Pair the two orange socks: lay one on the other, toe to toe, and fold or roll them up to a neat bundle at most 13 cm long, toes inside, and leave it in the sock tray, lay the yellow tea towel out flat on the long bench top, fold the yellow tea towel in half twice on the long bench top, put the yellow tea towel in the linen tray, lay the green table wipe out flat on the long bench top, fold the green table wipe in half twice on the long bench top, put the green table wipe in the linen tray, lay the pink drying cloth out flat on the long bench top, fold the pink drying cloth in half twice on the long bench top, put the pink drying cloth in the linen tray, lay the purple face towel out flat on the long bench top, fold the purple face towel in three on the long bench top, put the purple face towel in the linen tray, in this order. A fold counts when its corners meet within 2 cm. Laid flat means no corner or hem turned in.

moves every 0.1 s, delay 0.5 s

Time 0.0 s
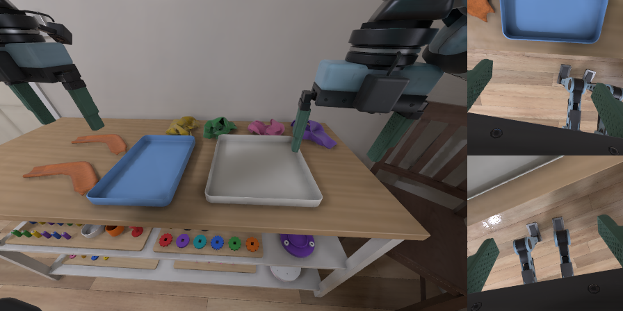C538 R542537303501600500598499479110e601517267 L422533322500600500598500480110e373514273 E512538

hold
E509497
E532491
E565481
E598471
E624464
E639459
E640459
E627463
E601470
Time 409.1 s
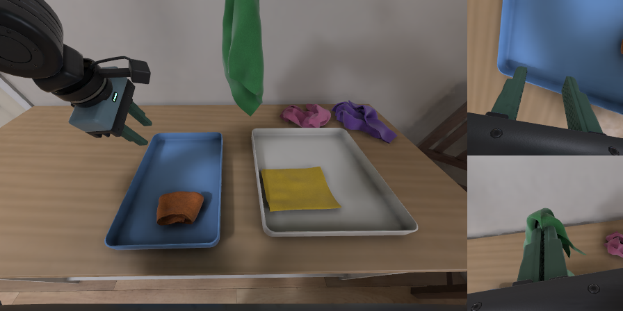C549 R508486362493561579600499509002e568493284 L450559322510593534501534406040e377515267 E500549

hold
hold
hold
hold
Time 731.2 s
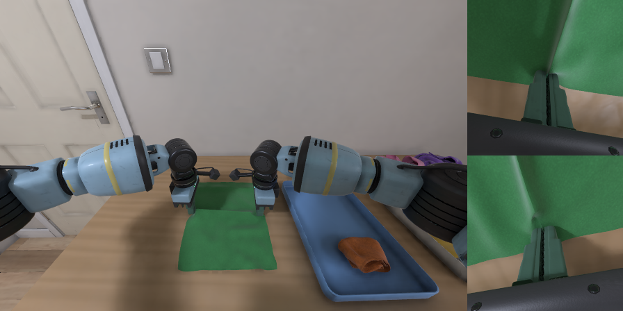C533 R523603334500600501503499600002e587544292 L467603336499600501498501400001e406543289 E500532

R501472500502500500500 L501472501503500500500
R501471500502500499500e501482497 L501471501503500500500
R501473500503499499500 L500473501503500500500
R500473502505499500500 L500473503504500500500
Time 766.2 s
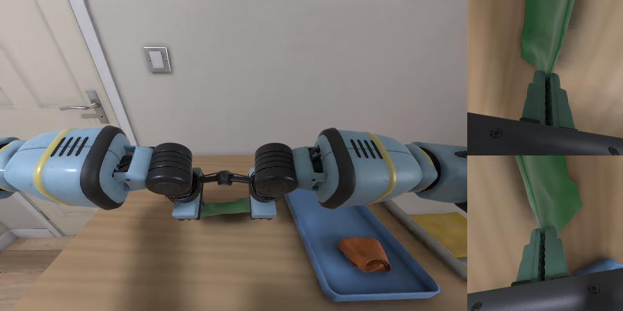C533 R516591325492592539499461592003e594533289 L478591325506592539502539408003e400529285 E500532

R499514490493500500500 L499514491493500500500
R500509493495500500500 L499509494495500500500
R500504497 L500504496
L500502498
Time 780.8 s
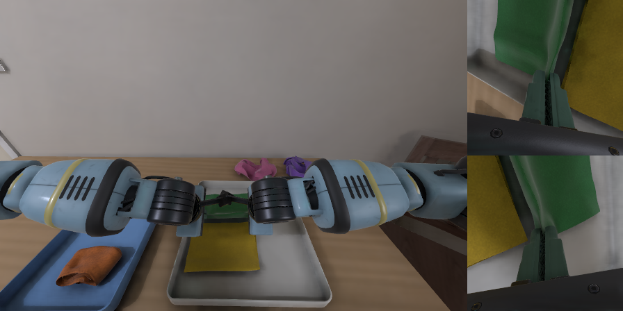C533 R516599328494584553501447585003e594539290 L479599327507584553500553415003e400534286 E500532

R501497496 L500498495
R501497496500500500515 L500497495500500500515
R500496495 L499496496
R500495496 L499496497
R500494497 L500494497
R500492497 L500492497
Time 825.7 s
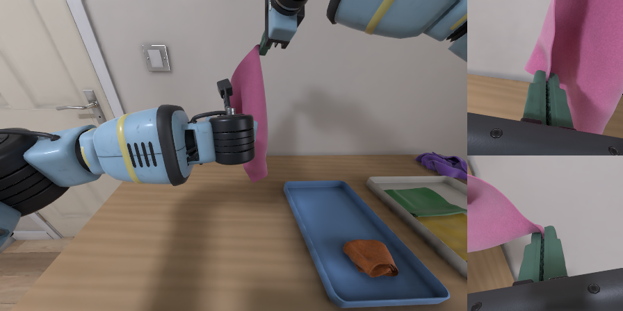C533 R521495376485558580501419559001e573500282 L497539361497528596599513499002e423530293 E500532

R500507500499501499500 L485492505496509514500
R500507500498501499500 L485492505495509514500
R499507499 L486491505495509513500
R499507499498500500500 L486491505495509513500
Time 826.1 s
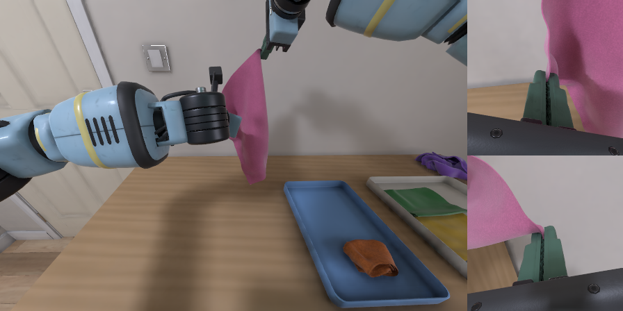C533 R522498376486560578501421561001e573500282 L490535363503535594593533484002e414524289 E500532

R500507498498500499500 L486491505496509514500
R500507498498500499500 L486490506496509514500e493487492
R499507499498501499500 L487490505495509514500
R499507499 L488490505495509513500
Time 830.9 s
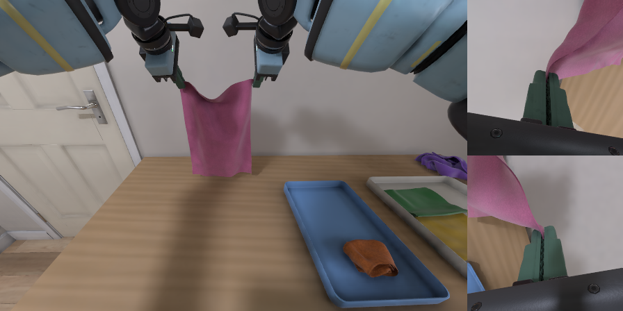C533 R518514373492570571499429570001e572505285 L464515373505570571502571430002e413506282 E500532

hold
hold
hold
R501501505e496498499 L499500506e504498500
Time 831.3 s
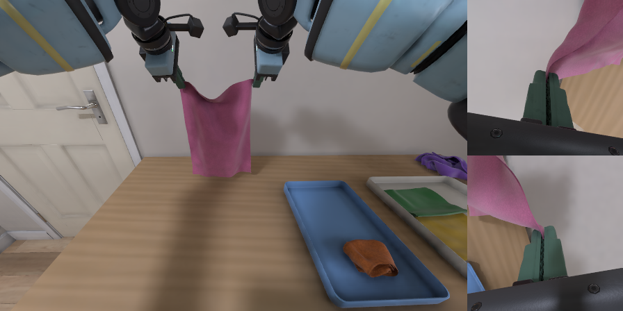C533 R518514373492570571499429570001e572505285 L464515373505570571502571430002e413506282 E500532

R503501511 L498500513
R503501516 L497500517
R503501520501501500500 L496501520501501500500
R503501521 L496501521
R503501520501500500500 L496501520501500500500
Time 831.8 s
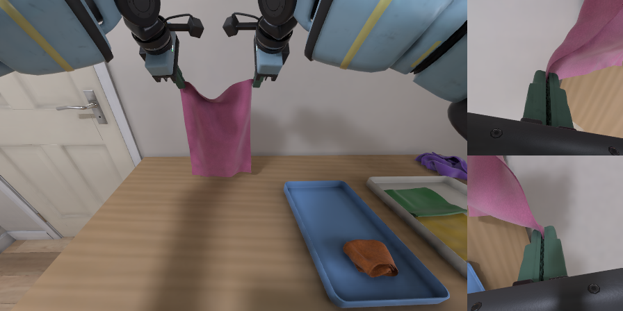C533 R518514374492570571499429570001e572505285 L464515374505570571502571430002e414506282 E500532

R502500516 L497500515
R502500511 L498500510
R500500505 L498500505
R500501501 L499501501
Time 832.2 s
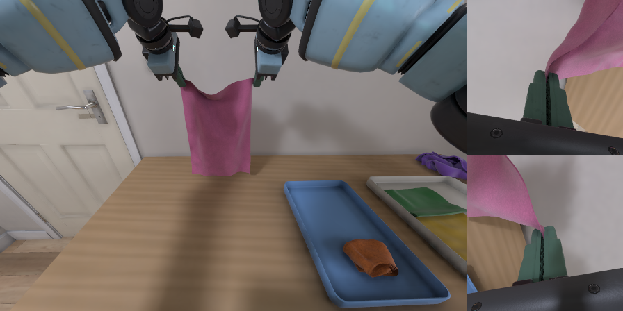C533 R520515381492570571499429570001e565507286 L463515381506570571502571430002e420507284 E500532

R501508498500500500500 L500508498
R502515496498500500500 L499516495498500500500
R502522491497500500500 L498522491497500500500e482505498
R501524485497500500500 L499524485497500500500
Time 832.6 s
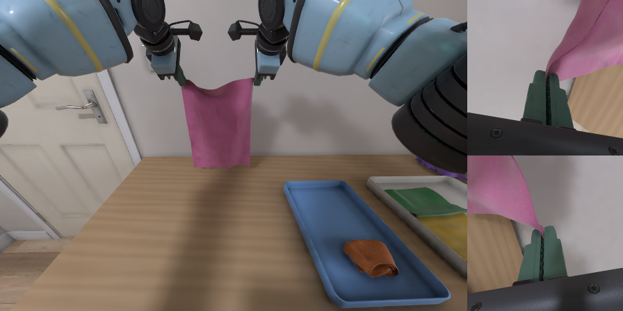C533 R521515387492570571499428570001e558508287 L461515387506570572502572430002e425508286 E500532

R501523480497500500500e532502500 L500523479497500500500
R501519477 L500520476497500500500
R501518475498500500500 L500519475497500500500
R501520475497500500500 L499521475
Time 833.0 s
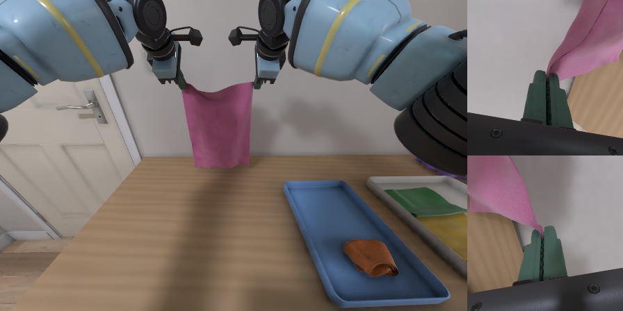C533 R521519386492571570499429571001e564510288 L461520386506571571502571429002e420510286 E500532

R500519476 L499520476498500500500
R500519477498500500500 L500520476498500500500
R500520477498500500500e516502496 L501519476498501500500
R500520476498500500500 L500519476498501500500
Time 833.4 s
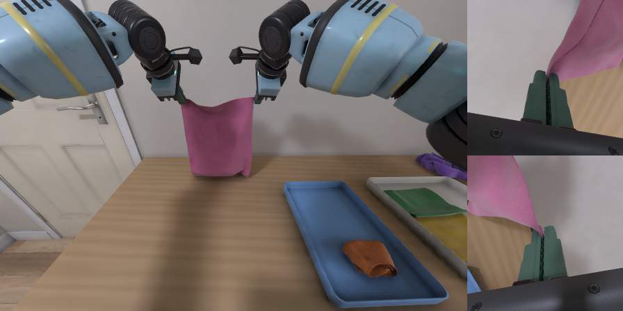C533 R521531376492573568499432573001e578512288 L461531376505573568502568427002e409513284 E500532

R500520476498500500500 L500520477498500500500
R500521478498500500500 L500520478498500500500
R500523479498500500500 L501522479498500500500e489504494
R500523480498500500500 L501523479498500500500
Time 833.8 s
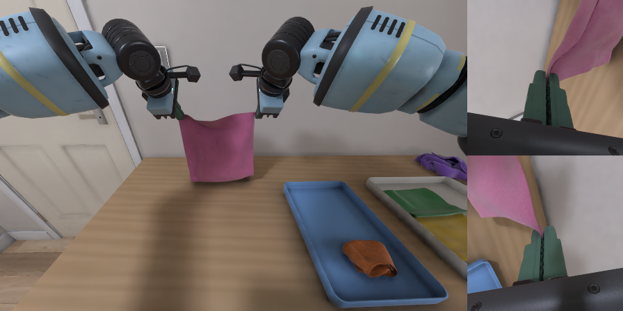C533 R521538367492574566499433575001e586514286 L461539367505574567502567425002e400516281 E500532

R501522479e510504498 L501522478498500500500
R501521479498500500500 L500522478498500500500
R501522478 L500523479
R500524479 L500524480498500500500
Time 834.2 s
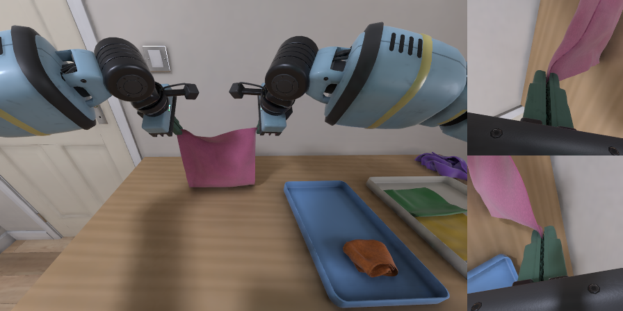C533 R521546356492576565499435576001e592516285 L461547356506576565502565424002e394518278 E500532

R500523480499500500500 L500523479
R501522479498500500500 L500524478
R501523479 L500524479498500500500
R501523480498500500500e505505499 L500523479
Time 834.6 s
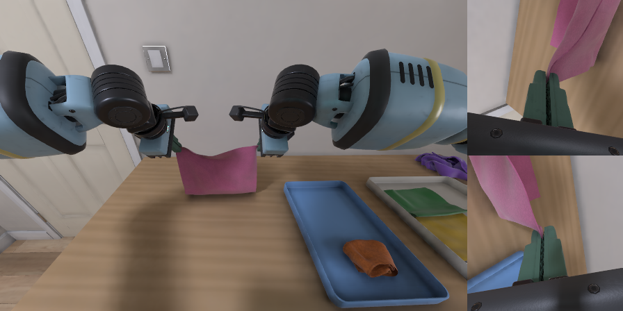C533 R522556347492577563499437577001e597519284 L461557347506577563502563423002e390521276 E500532

R500523480 L501523480
R500522479 L501523480498501500500e496506498
R500523478498500500500 L501523480
R500523478 L501522480498500500500
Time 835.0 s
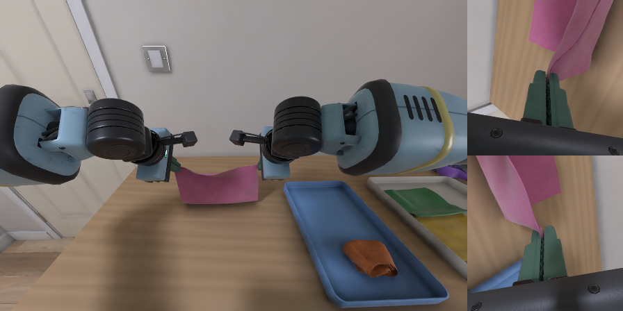C533 R522566338492578562500438578001e600522284 L461567338506578562502562422002e386525274 E500532

R500523480498500500500 L500522480
R501524481 L499522479
R501524480498500499500 L500523479498500500500
R500524479 L501524479
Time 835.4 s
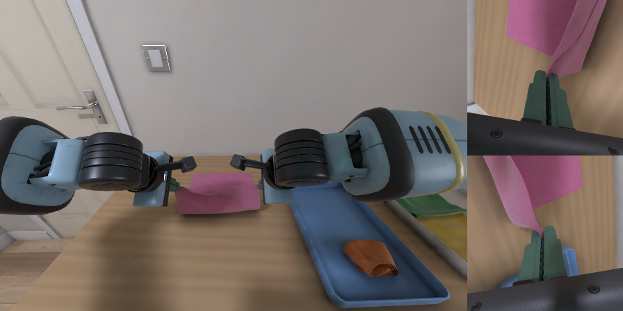C533 R522577328492579560500440580001e601525284 L461578328506580560502560420002e384528273 E500532

R499523479498500500500e498509503 L501523480498500500500e501508502
R500523479497500500500 L500523479497500500500
R500523479497500500500 L501523479497500500500
R500522479497500500500 L501523480497500500500
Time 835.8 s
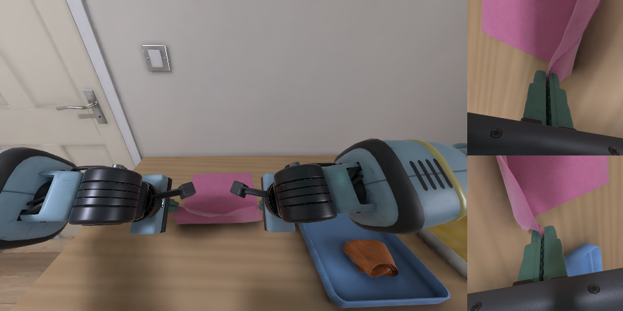C533 R522586320492581559500441581001e602530285 L461586320506580559502559419002e383532273 E500532

R500517483497499500500 L500518485497500500500
R501511488 L499512489497500500500
R501505494499500500500
L500502498
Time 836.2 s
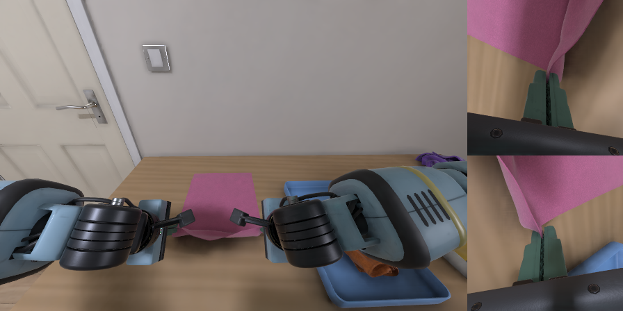C533 R522595311492582556499444583001e600535286 L462596311506582556502556417002e383537274 E500532

hold
hold
hold
R500501499499500500514 L500500499499500500514
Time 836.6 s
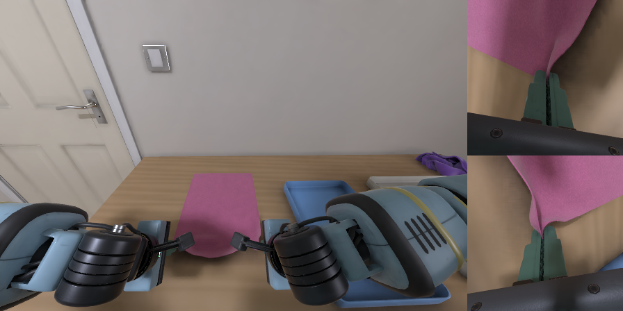C533 R522602304492584553499446584001e600538287 L462603305506585553503553415002e383540274 E500532

R500501498498500500525 L500500498498500500524
R502501498496500500500 L499500497496500500500
R504499497494500500500 L496499497494500500500
R509498496494500500500e510493494 L491498497494500500500
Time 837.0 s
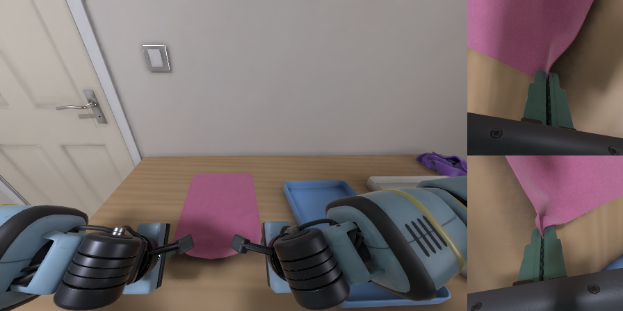C533 R522602304492584553499447585001e600538287 L462603305506585553503553415002e383540274 E500532

R513497497495500500500 L486497496495500500500
R517495498495500500500 L483494497495500500500
R518492500495500500504 L482491500495500500504
R516487504494500499500 L484488504494500501500e489488487
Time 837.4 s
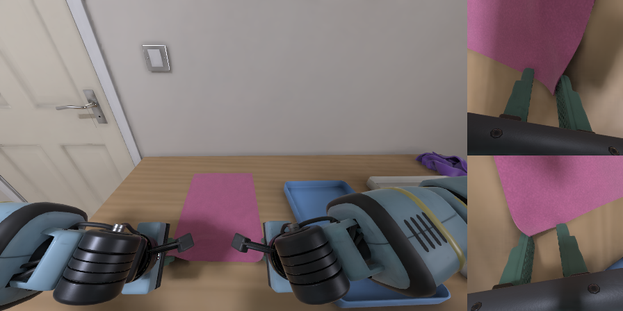C533 R523602303492587548499451587026e601538286 L461603304506587548502548412026e382539274 E500532

R512484509492501499506 L487485508492500501508
R509482515489501499500 L490482515489500501500
R507481520487500498500 L491481521487499501500
R504483526487500499500 L495484525487500501500
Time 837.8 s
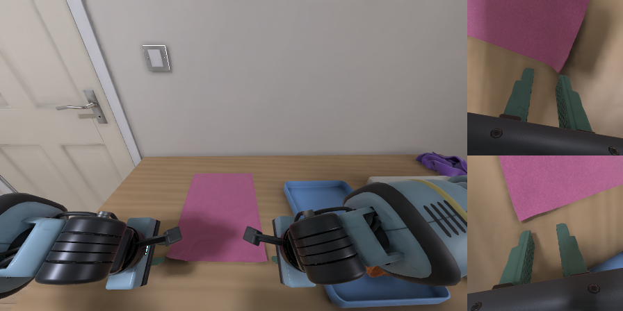C533 R530600303492591542499458591030e609535282 L454601303506591541502541409028e376538267 E500532

R501487531488500499504e487493507 L500486529488500501504
R499491534489500499500 L503490532490500501500
R497493534491500499500 L504494533491500501500
R497497526494500499500 L502498527493499501500
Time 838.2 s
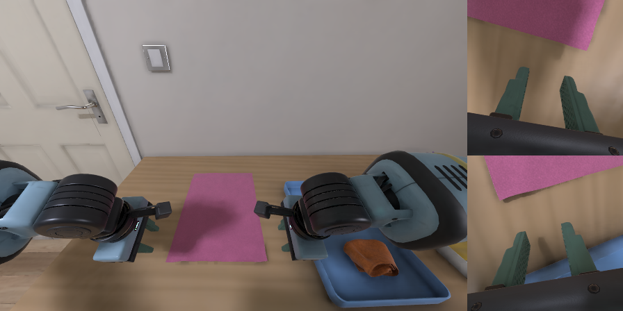C533 R534592308494596527499473596036e612531279 L449593309505596527502527404036e375532266 E500532

R497498517497500499500 L501499519496499500500
R498499508 L500500508499500500500
R499500502500501500500 L501500502
hold
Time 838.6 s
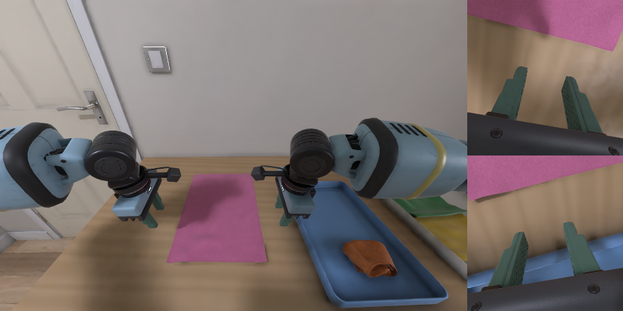C533 R534588324495599509498490600040e605530283 L450589324503600509502509400040e384530274 E500532

R501500500500500500500
hold
hold
R490501510499500500500 L508501511499500500500
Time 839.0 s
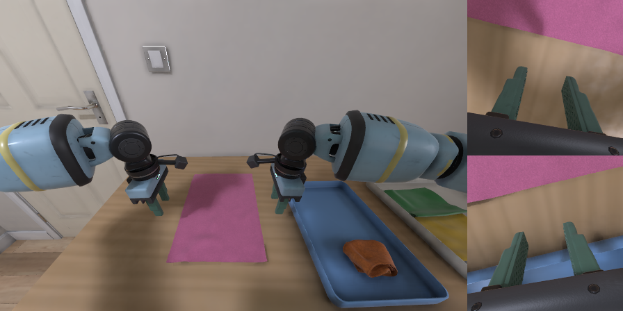C533 R533588327496600507499493600040e601531286 L450589327503600507502507400040e387531277 E500532

R480503521498500499500 L516504522498500501500
R476508525498500498500 L520508526498500501500
R477512524498500499500e464504513 L520511525498500501500e531502520
R479517521498500499500 L518516522497500502500
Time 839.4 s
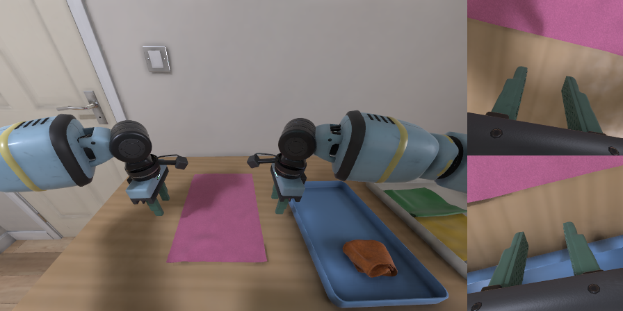C533 R533588328496600507499493600040e601531286 L451589327503600507502507400040e387531277 E500532

R483523518498501498500 L515522518497500502500
R490531511498501499500 L509530511498500501500
R496533505499500499500 L503532506
R500524502 L501524502500500500500
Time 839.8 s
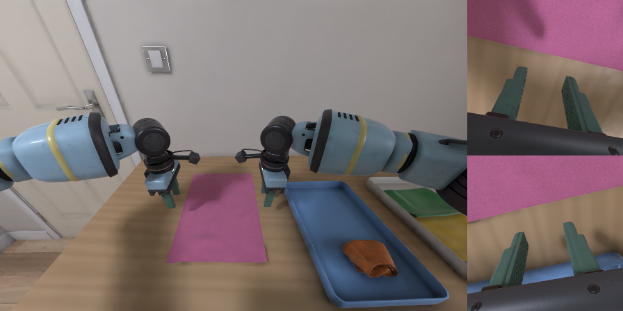C533 R523591338498600503499497600040e587533291 L459593338501600503502503400040e399532285 E500532

R499513500500500500500 L501513500
R500507500 L500507500
R500505500 L499505499
R500504500 L499505499
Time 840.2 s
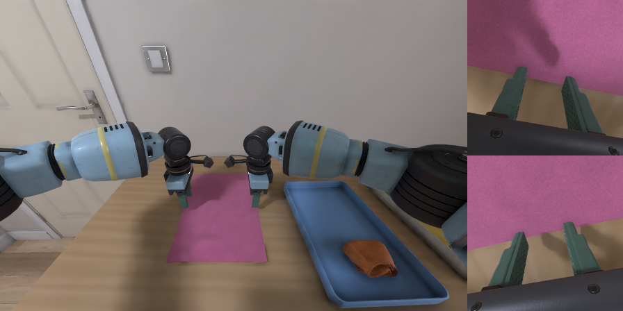C533 R519603342500600500499500600040e578540294 L462604342500600500502500400040e407538289 E500532

hold
R500504500500500500494 L499505500499500501495
hold
L499505500500500500497
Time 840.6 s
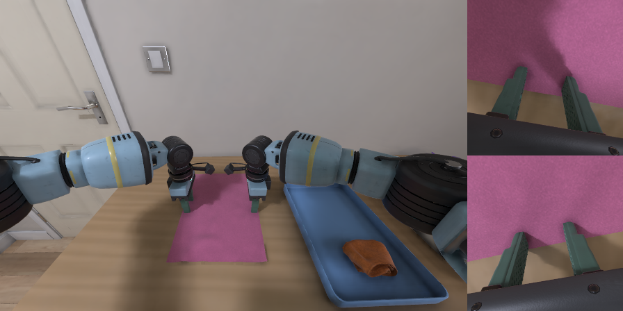C533 R519606342500600501499499600040e577542295 L463607343500600501502501400040e407540290 E500532

hold
hold
hold
hold
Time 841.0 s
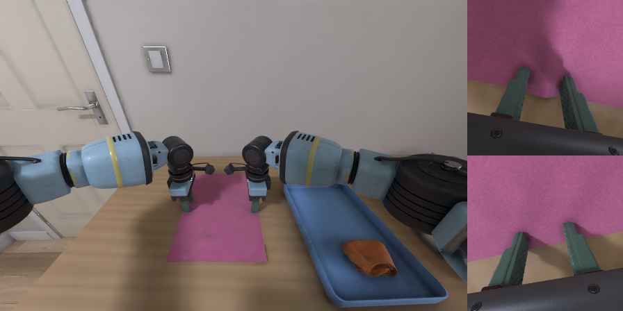C533 R519606342500600501499499600040e577542295 L463607343499600500502500400032e408540290 E500532

hold
R500504500500500500494 L499505499500500500496
hold
L499505500
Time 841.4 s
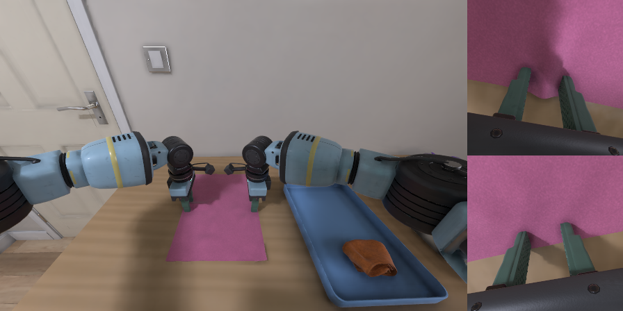C533 R519606342500600501499499600035e577542295 L463607343500600501502501400032e408540290 E500532

hold
R500504500499500500494 L499505500499500500494
hold
hold
hold
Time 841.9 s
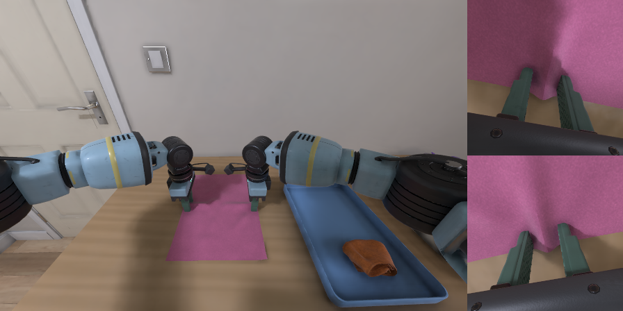C533 R519606342500600501499499600029e577542295 L463607343500600501502501400029e407540290 E500532

R500504500500500500494 L499505500500500500494
hold
hold
hold
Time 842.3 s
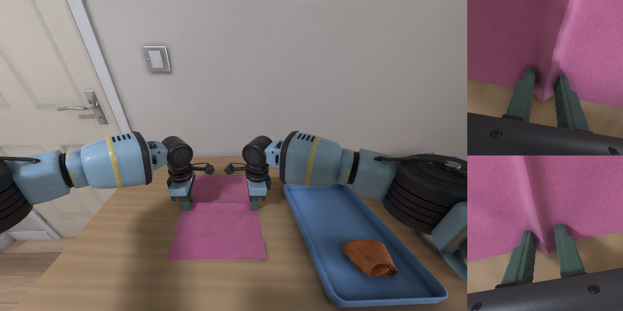C533 R519606342500600500499500600023e577542295 L463607343500600500502500400023e407540290 E500532

R500504500499500500494 L499505500499500500494
hold
hold
R500504500500500500500
R500504500500500500497 L499505500500500501496
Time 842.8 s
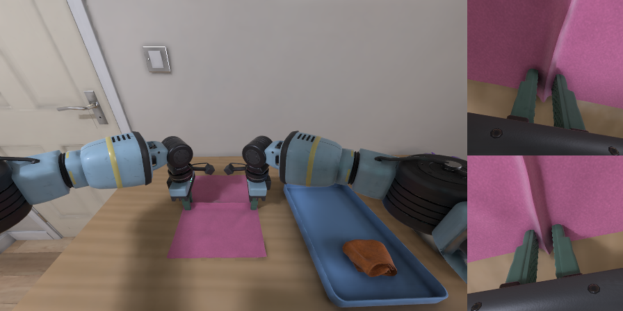C533 R519606342500600501499499600017e577542295 L463607343500600501502501400017e407540290 E500532

R500504500500500500504
hold
R501504500499500500514
R501504500499500500495 L499505500499500500495
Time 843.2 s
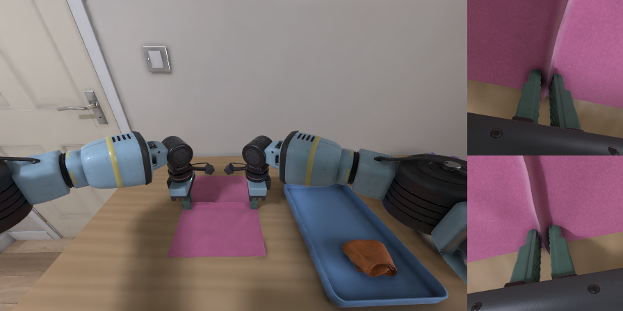C533 R519606342499600501500499600007e577542295 L462607343500600500502500400006e407540290 E500532

R500504500
hold
L499505500500500500500
hold
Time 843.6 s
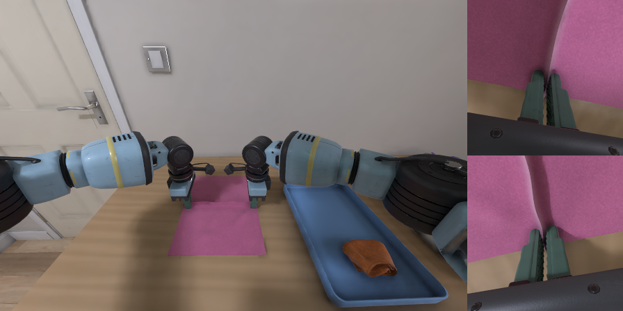C533 R519606342499600501500499600014e577542295 L462607343499600501502501400006e408540290 E500532

hold
hold
hold
R500497500 L499498499e499495499
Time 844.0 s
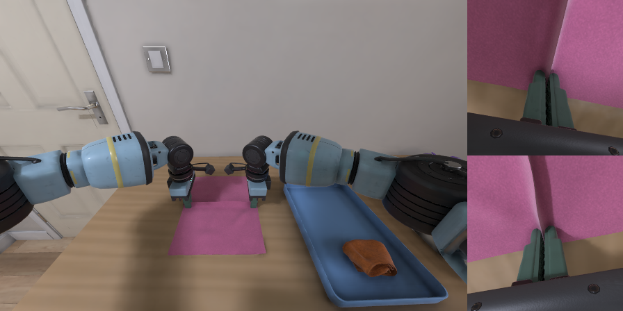C533 R519606343499600501500499600002e577542295 L462607343499600501502501400002e408540290 E500532

R501489499 L499491499
R501480499 L499481500
R501475499501500500500e502484499 L499475499
R500472500502500500500 L499472500501500500500
R500472500502500500500 L499473500502500500500
R501473500502500500500 L499473500502500500500e497483497
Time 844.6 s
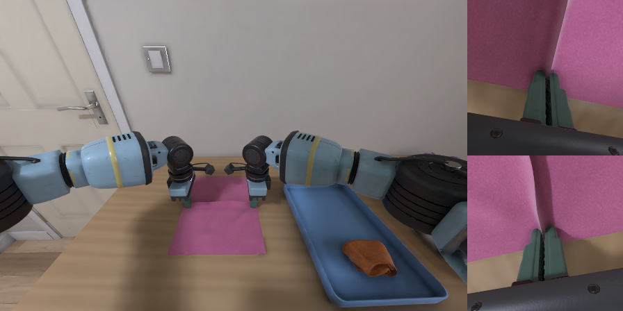C533 R519605342499600500500500600002e578541294 L462606342499600500502500400002e407539289 E500532

R501473500502500500500 L499473500502500500500
R501473499 L499472501502500500500
R501472500502500500500e500483497 L499472502502500500500
R501473501503500499500 L499474501502500500500
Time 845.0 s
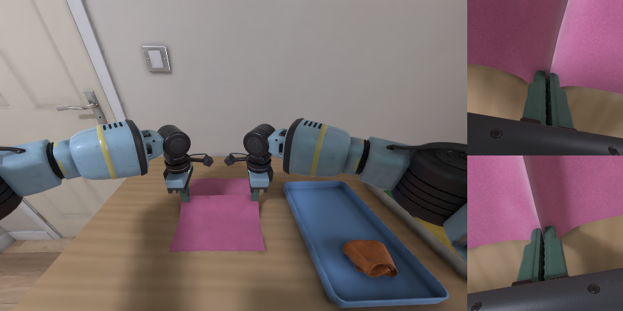C533 R519593342499600502499498600002e579534293 L462594342499600502502502400002e406534288 E500532

R501473501503500499500 L499474501503500500500
R501473504504500500500 L499474504505500501500
R501474508506500500500 L500475507506500501500
R501476511507500500500 L500475510506499500500e502486497
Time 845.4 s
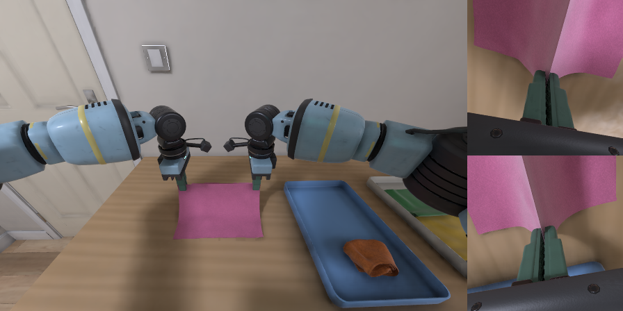C533 R519582342499600505499495600002e580528292 L462583342500600505502505400002e406527287 E500532

R500478514507500500500 L499476513507499500500
R499482520509500500500 L499481519510500501500
R499489525511500500500 L499489524511500501500
R500493529512500500500 L499492528512500500500
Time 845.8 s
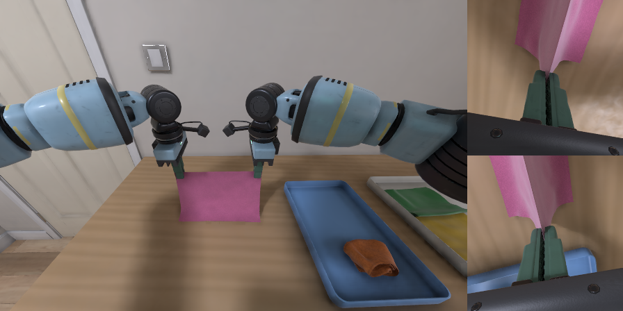C533 R520568343499599512499488599002e580522291 L462570344500599512501512401002e406522285 E500532

R500497529512500500500 L500495527512500500500
R500499523509500500500e496499500 L500497521509500500500
R501499515506500500500 L500499515506500500500
R501499508
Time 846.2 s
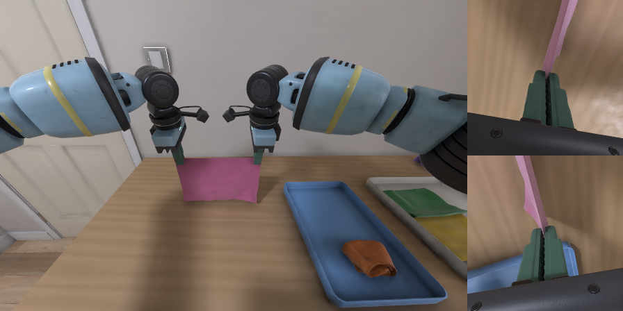C533 R519562350499598522499478598002e578519291 L462564350499597522502522403002e407519286 E500532

L500500502
hold
L500500500
hold
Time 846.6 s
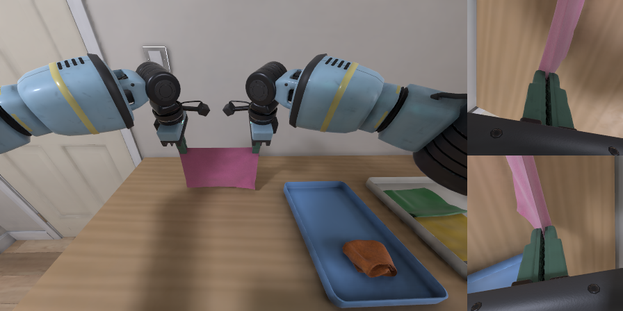C533 R519561361499593537499463593002e576519291 L462561361500593537502537407002e409520286 E500532

hold
R500500500
hold
hold
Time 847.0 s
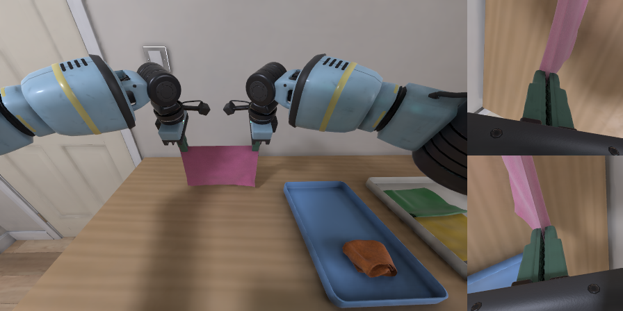C533 R519561362499593537499463593002e576519291 L462561362500593537502537407002e409520286 E500532

hold
hold
hold
hold
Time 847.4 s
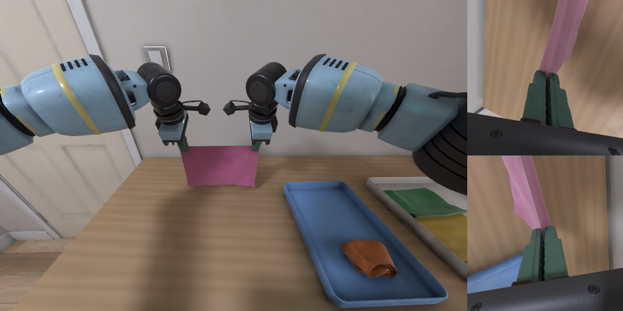C533 R519561362499593537499463593002e576519291 L462561362500593537502537407002e409520286 E500532

hold
hold
hold
hold
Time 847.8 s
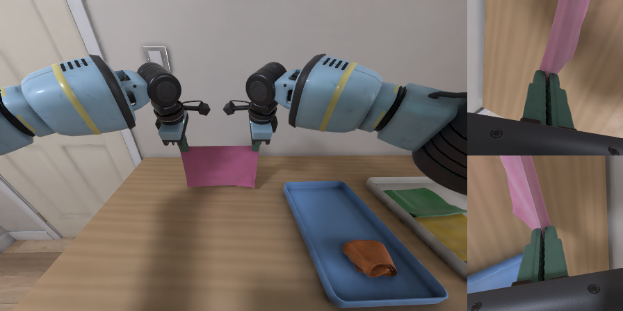C533 R519561362499593537499463593002e576519291 L462561362500593537502537407002e409520286 E500532

hold
hold
hold
hold
